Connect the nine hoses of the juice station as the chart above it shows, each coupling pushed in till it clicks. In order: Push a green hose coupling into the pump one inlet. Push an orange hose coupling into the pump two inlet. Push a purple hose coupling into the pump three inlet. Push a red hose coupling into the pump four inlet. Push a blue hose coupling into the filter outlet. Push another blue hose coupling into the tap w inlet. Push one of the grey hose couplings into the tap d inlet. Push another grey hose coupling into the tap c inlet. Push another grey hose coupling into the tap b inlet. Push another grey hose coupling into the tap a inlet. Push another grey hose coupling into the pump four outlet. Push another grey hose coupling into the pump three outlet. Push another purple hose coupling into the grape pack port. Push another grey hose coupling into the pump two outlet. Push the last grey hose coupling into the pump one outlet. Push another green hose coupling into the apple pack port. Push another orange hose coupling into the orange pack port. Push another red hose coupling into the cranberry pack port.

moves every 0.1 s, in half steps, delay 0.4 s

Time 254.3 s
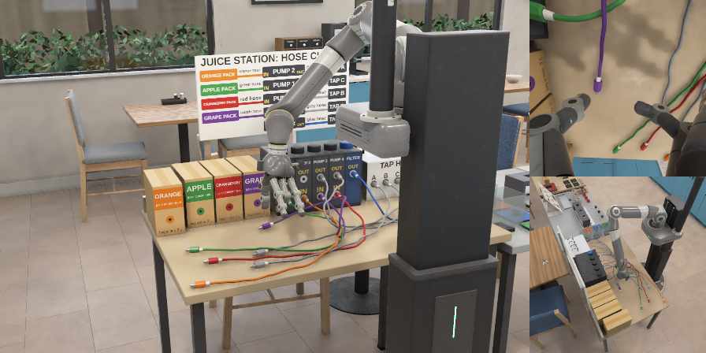C517 R505658679491599490547495412065t500445676i530625657m500533662r470624657e579519696

Rt500510492
Rt500507497
Rt500505500
Rt500505501
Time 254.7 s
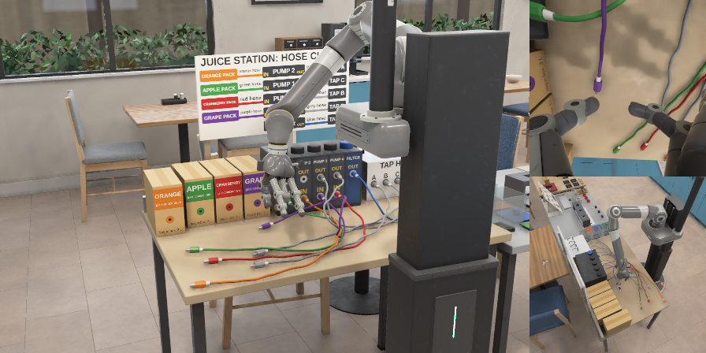C517 R505658679491599490547495412040t500462663i530625657m500525660r470624657e579519696

Rt500504500m500498499
R497506508500498500500t500502500m500499500
R495516520500494500500t500502499m500497499r500500501
R492530532500492500500t500505498i500494505m500491497r500496504
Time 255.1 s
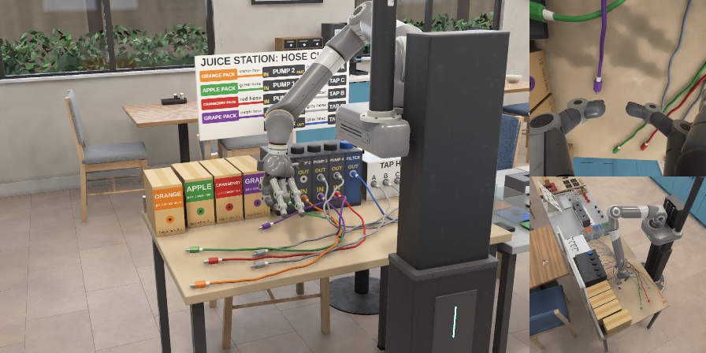C517 R505658679491599490547495412028t500470658i530625657m500522660r470624657e579519696

R489542539500490500500t500501500i500500501m500500501r500500501
R492548534500492500500t500502501i500501499m500504502
R497550520502496500500m500505502
R501546508502498500500r500501499
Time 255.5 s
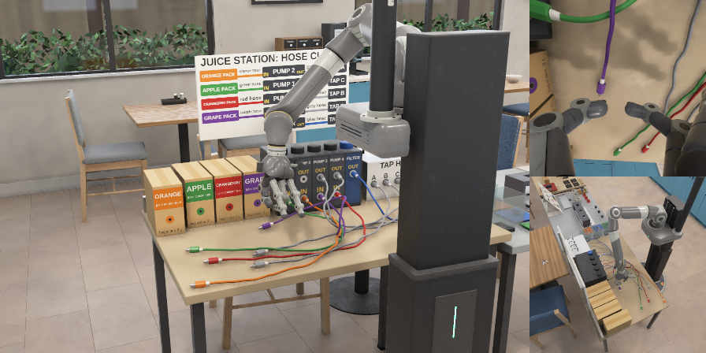C517 R504660682492599490549495413023t500474657i530624657m500520659r470625657e579520696

R502542502m500501500e496536502
R502532500
R502520500
R500508500
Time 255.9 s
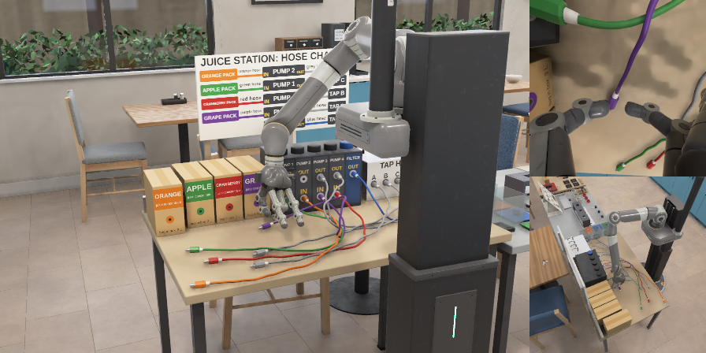C517 R503671688492599489554495416021t500476658i530624657m500521660r470623658e576530697

hold
hold
hold
Rt500503500m500497500
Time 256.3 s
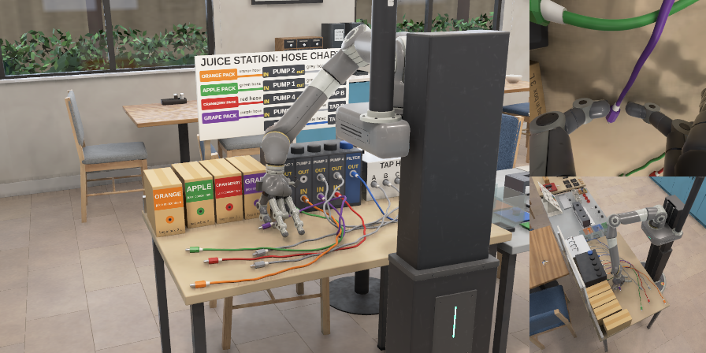C517 R503677688492599490554495416022t500476658i530624657m500521660r470623658e575536697

Rt500505500m500495500
Rt500505500m500495500
Rt500504500m500495500
Rt500503500m500495500
